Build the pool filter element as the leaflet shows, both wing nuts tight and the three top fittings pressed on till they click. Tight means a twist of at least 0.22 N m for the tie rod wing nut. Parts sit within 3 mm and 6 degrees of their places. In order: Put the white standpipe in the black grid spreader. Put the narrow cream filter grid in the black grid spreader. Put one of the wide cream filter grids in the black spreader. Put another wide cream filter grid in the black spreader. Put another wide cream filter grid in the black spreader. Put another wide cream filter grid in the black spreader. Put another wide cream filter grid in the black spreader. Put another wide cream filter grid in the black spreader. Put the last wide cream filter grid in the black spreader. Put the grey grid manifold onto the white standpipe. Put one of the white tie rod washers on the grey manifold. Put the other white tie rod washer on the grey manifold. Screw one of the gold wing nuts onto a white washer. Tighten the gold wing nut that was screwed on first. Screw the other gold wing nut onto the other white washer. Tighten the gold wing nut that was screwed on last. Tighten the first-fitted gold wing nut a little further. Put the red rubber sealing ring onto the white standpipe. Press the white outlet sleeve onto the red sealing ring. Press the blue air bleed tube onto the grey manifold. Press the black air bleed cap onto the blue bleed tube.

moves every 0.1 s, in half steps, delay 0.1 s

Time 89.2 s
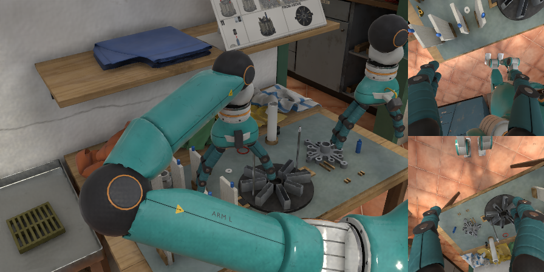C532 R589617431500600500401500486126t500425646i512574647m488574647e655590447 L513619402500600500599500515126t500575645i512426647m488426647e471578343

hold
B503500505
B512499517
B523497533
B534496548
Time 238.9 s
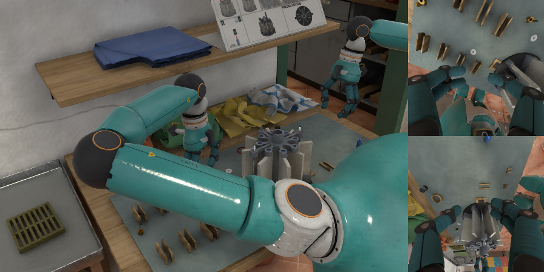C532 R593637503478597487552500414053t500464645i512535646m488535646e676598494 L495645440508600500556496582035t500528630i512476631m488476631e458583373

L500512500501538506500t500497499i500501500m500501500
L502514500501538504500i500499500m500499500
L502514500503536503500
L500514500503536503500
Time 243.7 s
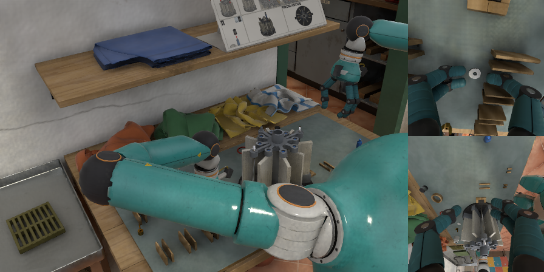C532 R593637503478597487552500414053t500464645i512535646m488535646e676598494 L496681439500600500559500419032t500525629i512476630m488476630e455599381

L500508500
L500510500
L500508500
hold
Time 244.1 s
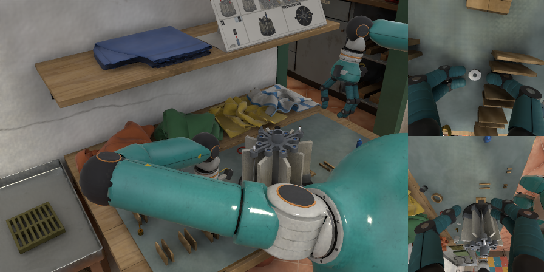C532 R593637503478597487552500414053t500464645i512535646m488535646e676598494 L496682439500600500559500419032t500525629i512476630m488476630e455600382

L500502500
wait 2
Lt500496500i500504500m500505500
hold
Lt500496500i500504500
Lt500497500i500504500m500505500
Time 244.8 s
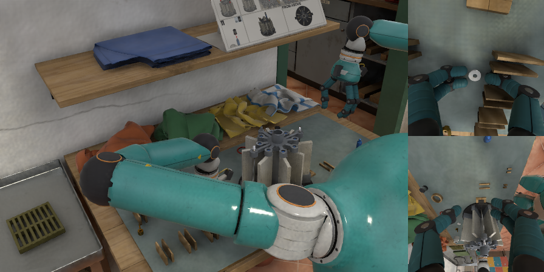C532 R593637503478597487552500414053t500464645i512535646m488535646e676598494 L496683439500600500559500419026t500522629i512479630m488480630e455600382

Li500504500m500504500
Lt500497500i500504500m500504500
Lt500497500i500504500m500504500
Lt500496500i500504500m500504500
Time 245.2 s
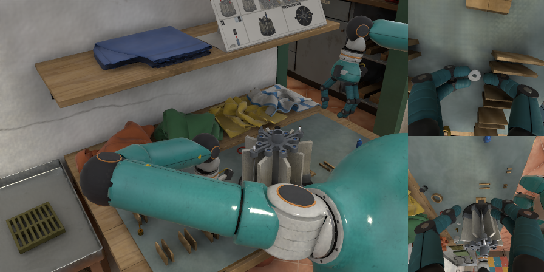C532 R593637503478597487552500414053t500464645i512535646m488535646e676598494 L496683439500600500559500419018t500519629i512484630m488485630e455600382

Lt500496500i500504500m500504500
Lt500496500i500504500m500504500
Lt500496500i500504500m500504500
Lt500500499i500501500m500501500
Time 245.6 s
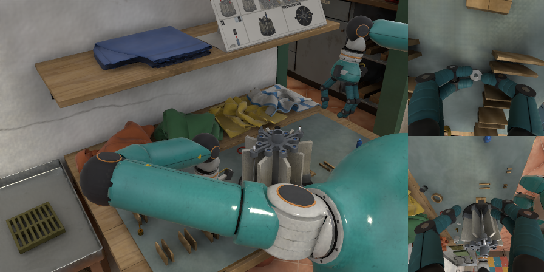C532 R593637503478597487552500414053t500464645i512535646m488535646e676598494 L496682439500600500559500419012t500517630i512487631m488488631e455600382

Lt500498498i500502498m500502498
hold
Lt500496499i500503499m500503499
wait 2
L500498500
L500494498
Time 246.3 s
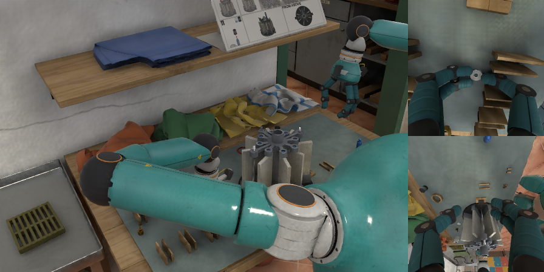C532 R593637503478597487552500414053t500464645i512535646m488535646e676598494 L496682439500600500559500419012t500516630i512487631m488488631e455600382

L500488500e502488498
L500482500
L500480500
L500482500
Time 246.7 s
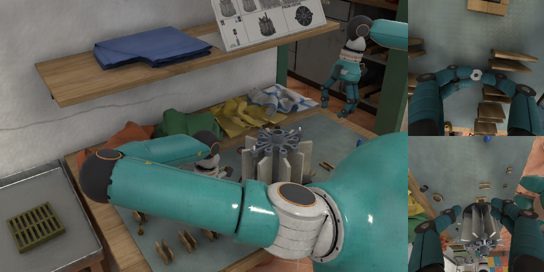C532 R593637503478597487552500414053t500464645i512535646m488535646e677597494 L496680438500600500559500419012t500517630i512487631m488488631e455598381

L500482500
L500482500
L500482500
L498482502
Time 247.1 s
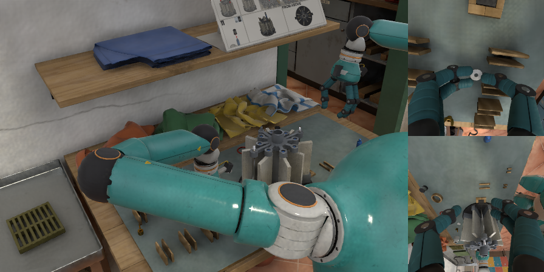C532 R593637503478597486552500414053t500464645i512535646m488535646e677597494 L496675438500600500559500419012t500517630i512487631m488488631e455596380

L498482500
L500482500
hold
hold
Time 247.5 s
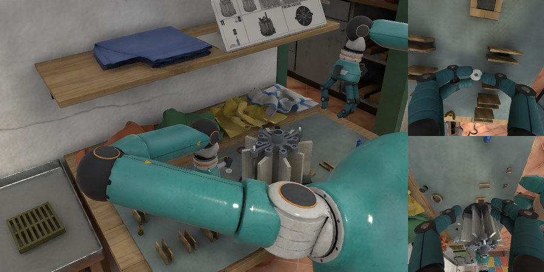C532 R593637503478597487552500414053t500464645i512535646m488535646e677597494 L496672439500600500559500419012t500517630i512487631m488488631e455595379

L500500500
hold
L500498500
L500488500500494500500
L502476502500488500500
L502462502500482500500
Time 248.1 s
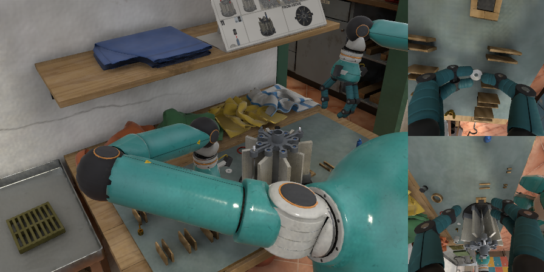C532 R593637503478597487552500414053t500464645i512535646m488535646e677597494 L496671439500600500560500420012t500517630i512487631m488488631e455594379

L500450502500478500500
L502444502500474500500
L504444501500474500500e508472492
L504446501500474500500
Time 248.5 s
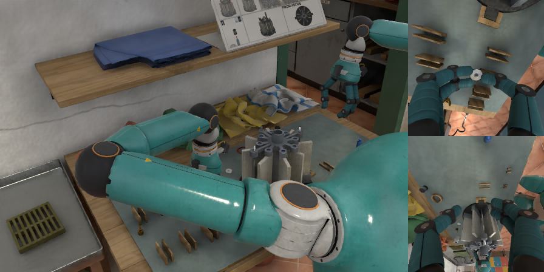C532 R593637503478597487552500414053t500464645i512535646m488535646e677597494 L497661439500600500572500431012t500517630i512487631m488488631e456591377

L504446501500474500500
L507446505500474500500
L510448506500472500500
L514448509500470500500
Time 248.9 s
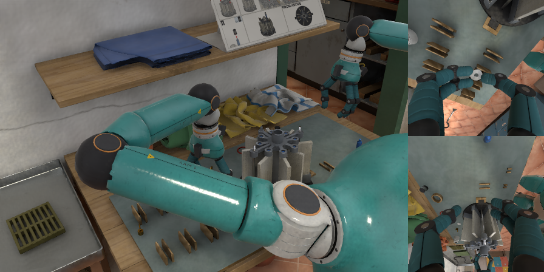C532 R593637503478597487552500414053t500464645i512535646m488535646e676598494 L498648439500600500586500448012t500517630i512487631m488488631e458585377

L519448512498468500500
L521452514498468500500
L526456517500466500500e515470523
L531460518500466500500
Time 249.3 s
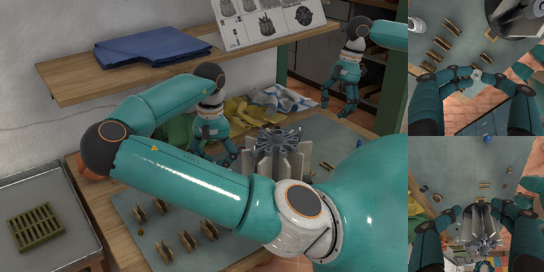C532 R593637503478597487552500414053t500464645i512535646m488535646e676598494 L502638442500600500594500467012t500517630i512487631m488488631e460581380

L535464519500466500500
L538474522500464500500
L543480525500464500500
L545490527500468500500
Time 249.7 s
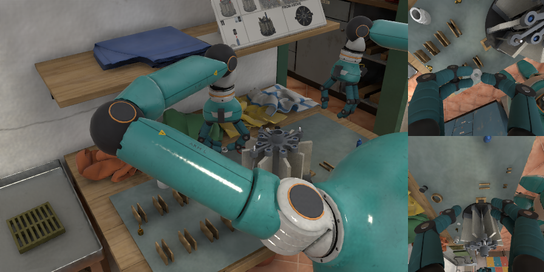C532 R593637503478597486552500414053t500464645i512535646m488535646e677597494 L509630446500600500600500493012t500517630i512487631m488488631e464576387

L547498528502470500500e527480539
L547504528502470500500e529480539
L547504526500470500500
L540506524500474500500
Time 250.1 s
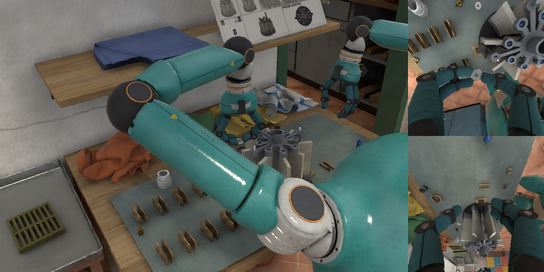C532 R593637503478597487552500414053t500464645i512535646m488535646e676598494 L520629453499600500598501520012t500517630i512487631m488488631e472571398

L533506521502478498500
L524504517502484498500
L519502510500488500500
L510502506
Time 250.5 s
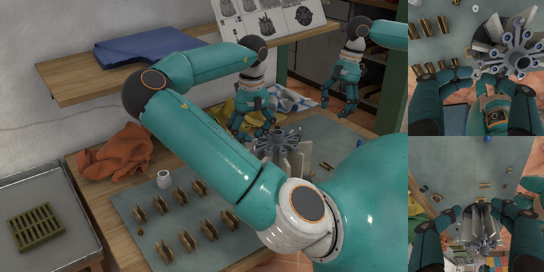C532 R593637503478597487552500414053t500464645i512535646m488535646e676598494 L527630457500600500594500533012t500517630i512487631m488488631e475570403

hold
hold
hold
hold
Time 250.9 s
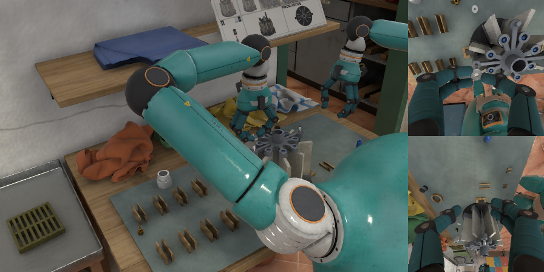C532 R593637503478597487552500414053t500464645i512535646m488535646e677598494 L528630457500600500593500536012t500517630i512487631m488488631e476569404

L500504500
L500508500
L500514500
L500518498
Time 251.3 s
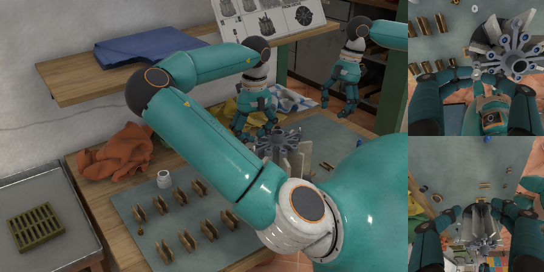C532 R593637503478597487552500414053t500464645i512535646m488535646e677598494 L528632457500600500593500536012t500517630i512487631m488488631e476570404

L500520498
L502518500
L502514500
L500508500
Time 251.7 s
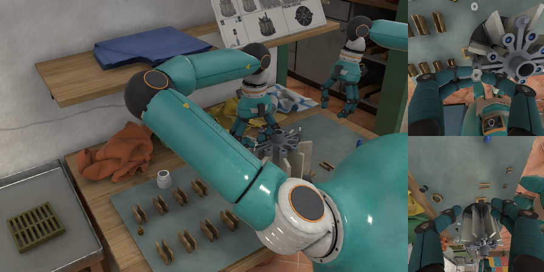C532 R593637503478597487552500414053t500464645i512535646m488535646e677598494 L528636457500600500593500536012t500517630i512487631m488488631e475572405

hold
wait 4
L500502500
L500506500
L500510500
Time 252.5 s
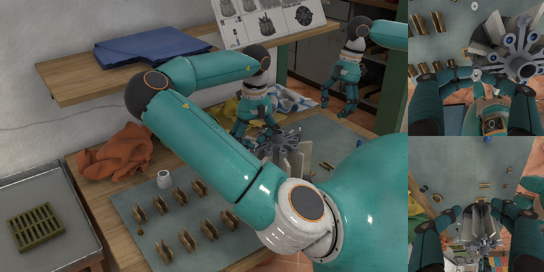C532 R593637503478597487552500414053t500464645i512535646m488535646e677598494 L528637457500600500593500536012t500517630i512487631m488488631e475572405

L500510500
L500510500
L500510500
L500510500e502496500
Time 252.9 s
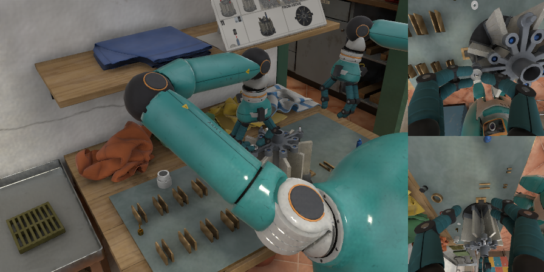C532 R593637503478597487552500414053t500464645i512535646m488535646e677598494 L528639457500600500593500536012t500517630i512487631m488488631e475573406

L500510500
L500506500
L500504500
hold
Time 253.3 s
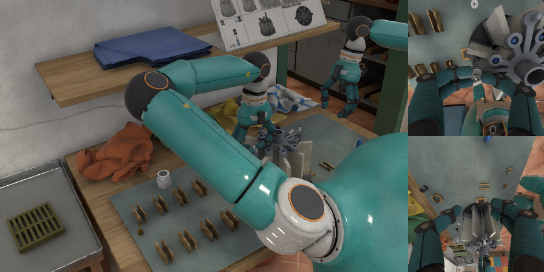C532 R593637503478597487552500414053t500464645i512535646m488535646e677598494 L528640457500600500593500536012t500517630i512487631m488488631e475573406

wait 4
Lt500498499i500502499m500501499
Lt500500499i500501500m500501500
Lt500502500i500498500m500498500
Lt500503500i500497500m500497500
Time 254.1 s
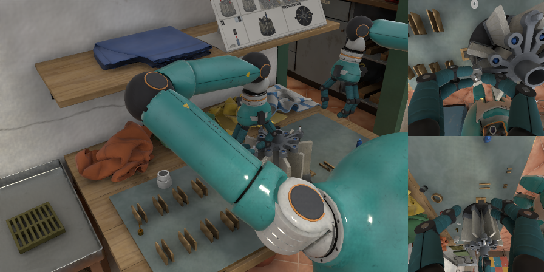C532 R593637503478597487552500414053t500464645i512535646m488535646e677598494 L528641457500600500593500536012t500517630i512487631m488488631e475573406

Lt500505500i500494500m500493500
Lt500508501i500490500m500489500
Lt500506500
hold
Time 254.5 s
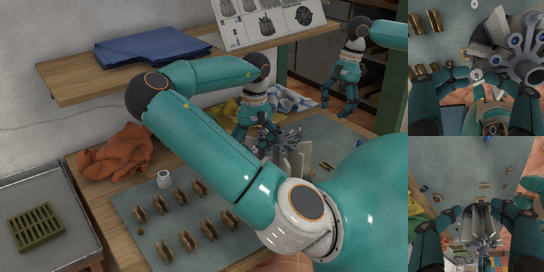C532 R593637503478597487552500414053t500464645i512535646m488535646e677598494 L528641457500600500593500536026t500523630i512480631m488480631e475573406

hold
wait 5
L500498500
hold
L500492500
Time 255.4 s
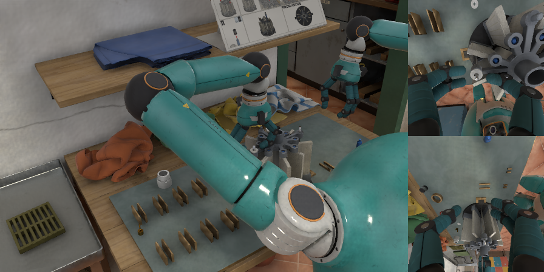C532 R593637503478597487552500414053t500464645i512535646m488535646e677598494 L528640457500600500593500536032t500526630i512476631m488476631e475573406

L500480500
L498468502500496500500
L494458510500492500500
L494462511500492500500
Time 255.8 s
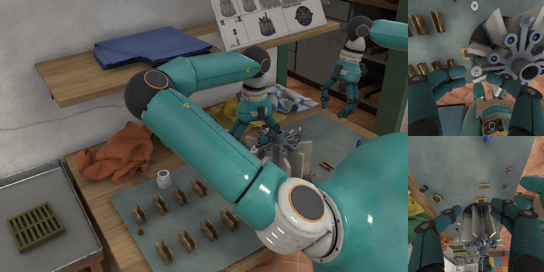C532 R593637503478597487552500414053t500464645i512535646m488535646e677598494 L528636457500600500593500537032t500526630i512476631m488476631e475571405

hold
hold
hold
hold
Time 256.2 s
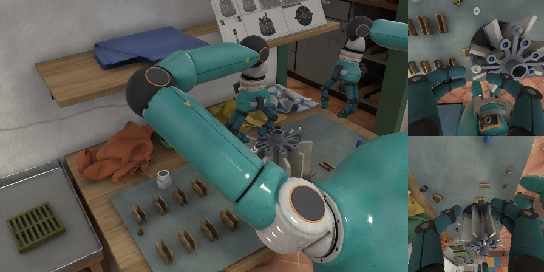C532 R593637503478597487552500414053t500464645i512535646m488535646e677598494 L527632459500600500592500540032t500526630i512476631m488476631e476570404

L488500519500484500500
L476500538500468500500
L474504547500462500500
L475504546500464500500
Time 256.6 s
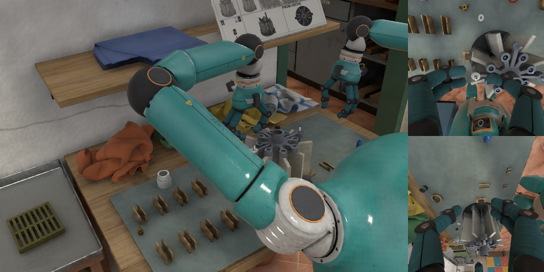C532 R593637503478597487552500414053t500464645i512535646m488535646e677598494 L524632464500600500585500553032t500526630i512476631m488476631e476570406

L475504544500464500500e514498517
L473504545500462502500
L473504545502462502500
L475506544502464500500
